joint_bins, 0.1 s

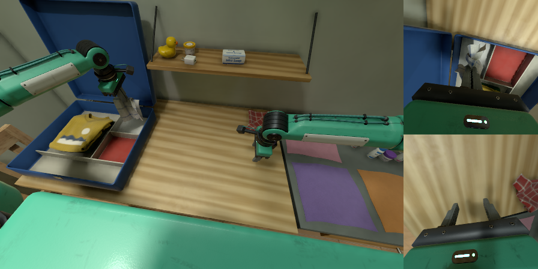R joints 88 43 -107 122 69 -74 -7, 495 -163 102, 17 -1 -99, 99 0 17, 60. L joints 85 67 -83 99 83 -84 -57, 611 436 222, 18 -1 -98, -98 -3 -18, 3. Torso joints 642. Base. Head 9 52. Camera 130 13 646, 61 9 -79, 15 -99 0

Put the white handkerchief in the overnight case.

128 128 128 128 128 128 128 140 125 128 127 124 127 132 124 11 128 128 128 128 128 128
